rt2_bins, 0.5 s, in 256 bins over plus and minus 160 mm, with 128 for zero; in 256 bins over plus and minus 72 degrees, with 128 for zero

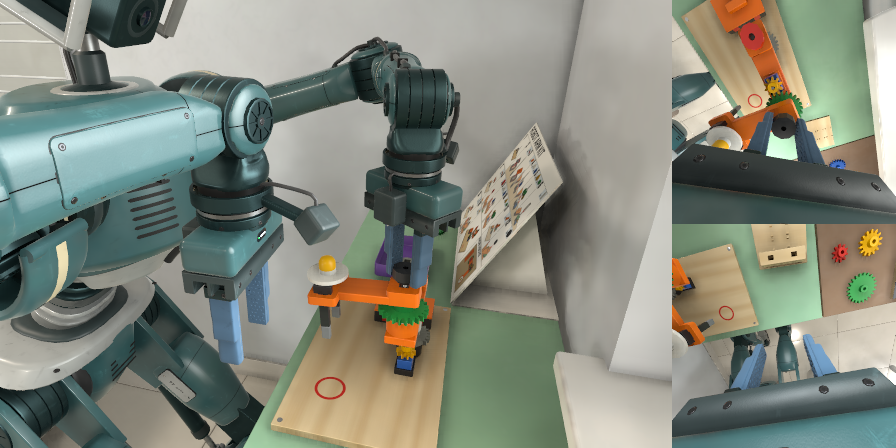R 299 -181 960, 0 -1 -100, 0 -100 1, 52. L 434 -7 947, 0 0 -100, 80 -60 0, 31. Base. Camera 483 -530 1253, -23 88 -42, 97 25 0

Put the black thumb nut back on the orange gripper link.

0 128 128 128 128 128 128 133 129 128 123 128 128 116 204 128 128 128
